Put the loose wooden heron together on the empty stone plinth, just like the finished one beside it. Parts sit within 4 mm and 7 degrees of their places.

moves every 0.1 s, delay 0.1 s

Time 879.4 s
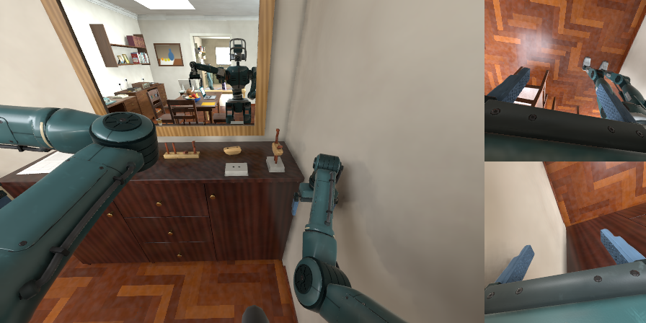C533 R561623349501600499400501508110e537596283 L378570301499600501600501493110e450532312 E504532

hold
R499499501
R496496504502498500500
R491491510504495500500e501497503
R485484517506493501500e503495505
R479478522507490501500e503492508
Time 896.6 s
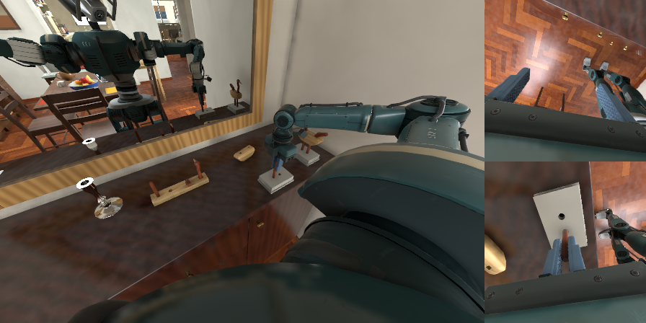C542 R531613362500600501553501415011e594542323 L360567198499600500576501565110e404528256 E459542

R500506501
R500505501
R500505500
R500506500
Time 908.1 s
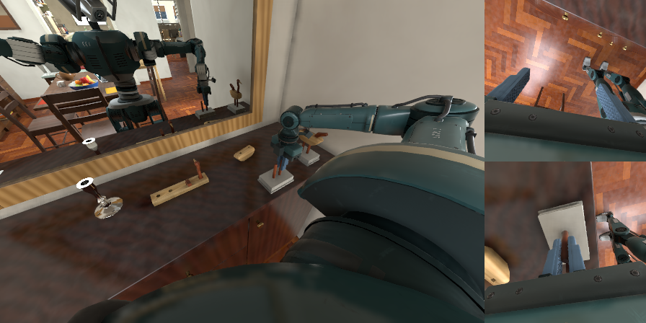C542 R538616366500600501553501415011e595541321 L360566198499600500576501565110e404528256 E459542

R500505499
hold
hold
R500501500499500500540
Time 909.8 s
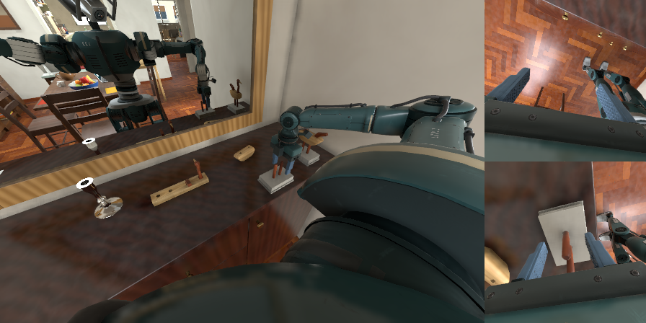C542 R538614366500600500553500415063e595541321 L360566198499600500576501565110e404528256 E459542

R497471503
R486474514500498500500
R474482526500497500500
R466493535500495500500
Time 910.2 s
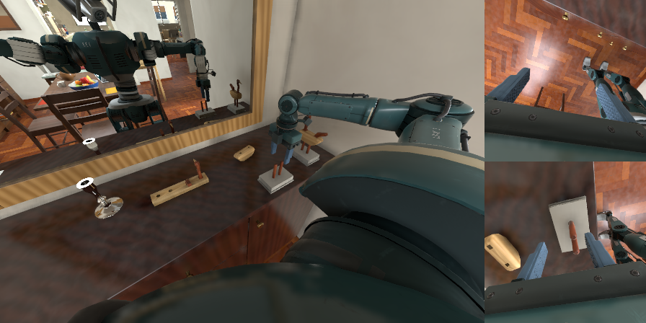C542 R533603371500600501555501416063e594542323 L360566198499600500576501565110e404528256 E459542

R462501538500494500500e459514531
R460505539500493500500
R461506540501493500500
R462513538501493499500
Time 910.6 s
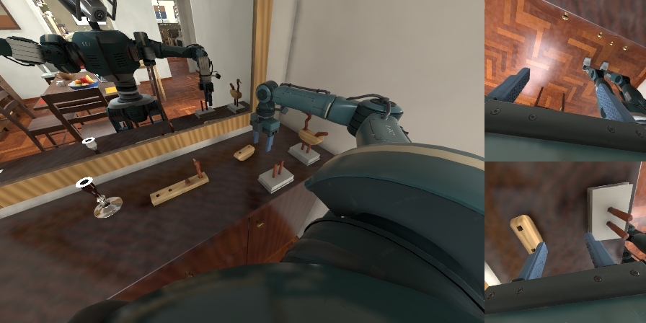C542 R517603387499600499563500422063e576547336 L360565198499600500576501565110e404528256 E459542

R464519535501494499500
R472527527501495500500
R481532519502496500500
R492523510
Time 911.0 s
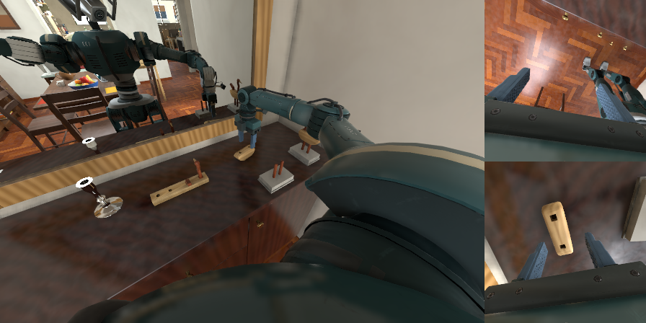C542 R503612401500600499569500428063e554553344 L360565198499600500576501565110e404527256 E459542

R498509504501499500500
R501501501
hold
hold
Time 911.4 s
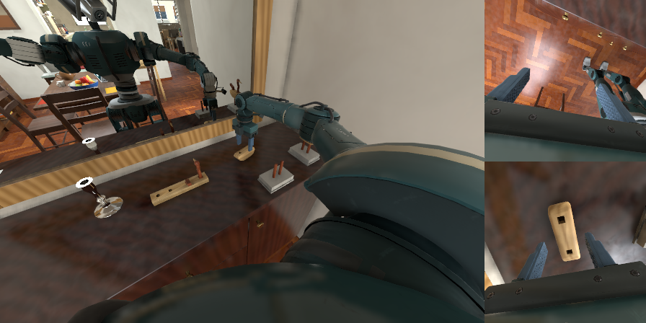C542 R502616402500600500570500429063e549555344 L360565198499600500576501565110e404527256 E459542

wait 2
R502510502
R503520503
R502523502
R502521500
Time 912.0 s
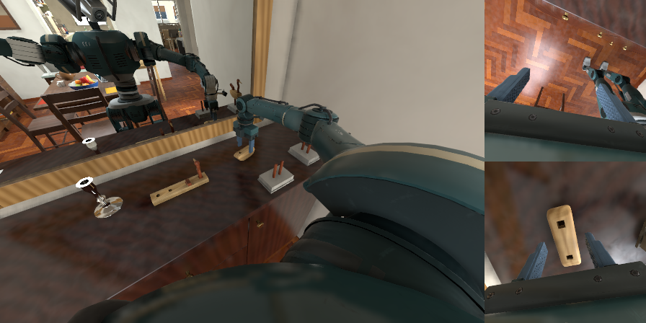C542 R503620403500600501570500429063e548557344 L360565198499600500576501565110e404528256 E459542

R501517500
R500513500
hold
R500502499
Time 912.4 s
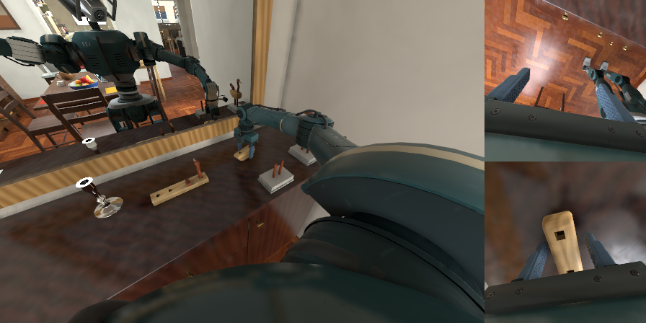C542 R503628403500600501570500429063e547560344 L360565198499600500576501565110e404527256 E459542

hold
hold
R500500500500501500460
R500500500500501500460
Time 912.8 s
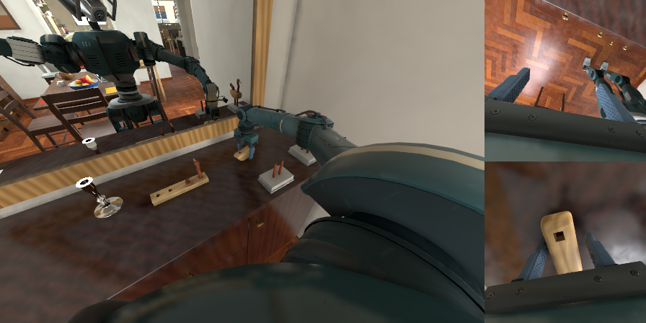C542 R503629403500600501570500429063e547560344 L360565198499600500576501565110e404527256 E459542

R500500500500500500460
R500500500500500500460
R500500500500500500460
hold
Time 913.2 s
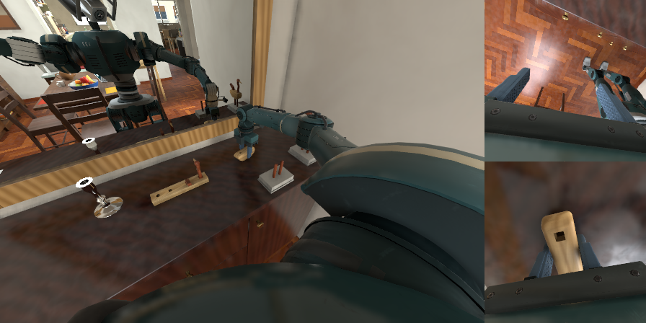C542 R503629403500600501570501428038e547560344 L360565198499600500576501565110e404528256 E459542

hold
R500499500
R500498500
R500493500
R500486500
R502471498500501500500e509485502
